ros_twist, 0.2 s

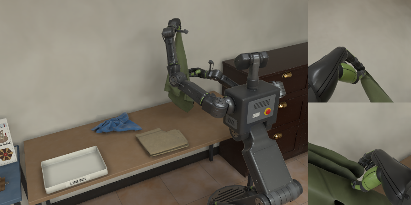R 609 87 356, 44 89 -14, 90 -44 0, 44, tips 15 16 125, 21 75 126, 4 74 125, -13 75 122, -28 79 110. L 586 166 706, 61 -55 -57, -42 39 -82, 0, tips 18 -37 124, 21 -50 126, 7 -47 125, -13 -47 121, -28 -49 109. Base. Camera -1165 1132 1166, 82 -35 -45, -42 -91 -6

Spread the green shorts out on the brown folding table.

right_twist: {linear: {x: 0.000, y: 0.000, z: 0.000}, angular: {x: 0.00, y: 0.00, z: 0.00}}
right_gripper: {position: 0.035}
right_thumb: {thumb_x: -0.002, thumb_y: 0.012, thumb_z: 0.000}
right_index: {index_x: 0.000, index_y: -0.018, index_z: 0.000}
right_middle: {middle_x: 0.000, middle_y: -0.015, middle_z: 0.000}
right_ring: {ring_x: 0.000, ring_y: -0.015, ring_z: 0.000}
right_little: {little_x: 0.000, little_y: -0.012, little_z: 0.000}
left_twist: {linear: {x: 0.000, y: 0.000, z: 0.000}, angular: {x: 0.00, y: 0.00, z: 0.00}}
left_gripper: {position: 0.000}
left_thumb: {thumb_x: 0.000, thumb_y: 0.000, thumb_z: 0.000}
left_index: {index_x: 0.000, index_y: 0.000, index_z: 0.000}
left_middle: {middle_x: 0.000, middle_y: 0.000, middle_z: 0.000}
left_ring: {ring_x: 0.000, ring_y: 0.000, ring_z: 0.000}
left_little: {little_x: 0.000, little_y: 0.000, little_z: 0.000}
cmd_vel: {linear: {x: 0.000, y: 0.000}, angular: {z: 0.00}}
